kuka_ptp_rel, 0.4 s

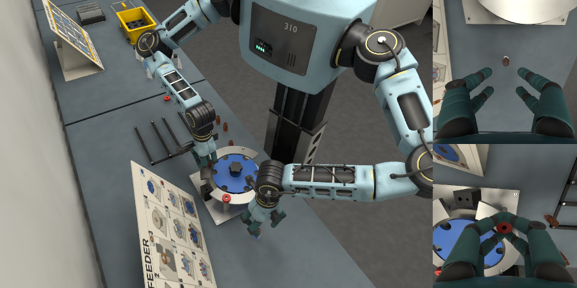R joints 54 34 -90 112 -126 82 4, 341 -76 943, 0 0 -100, -24 -97 0, 0, tips 19 -4 129, 19 3 129, -19 5 131, -19 -7 130. L joints 64 56 -93 114 66 -73 43, 390 208 964, 0 0 -100, -95 31 0, 40, tips 19 28 131, 19 -29 131, -19 -28 131, -19 28 131. Torso joints 876. Base. Camera 742 396 1753, -46 -47 -76, -70 71 -2

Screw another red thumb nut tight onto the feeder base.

R: PTP_REL {A1 -5.74, A2 -0.46, A3 5.99, A4 -0.05, A5 -3.17, A6 3.84, A7 34.08}
L: GRIP(40.3)
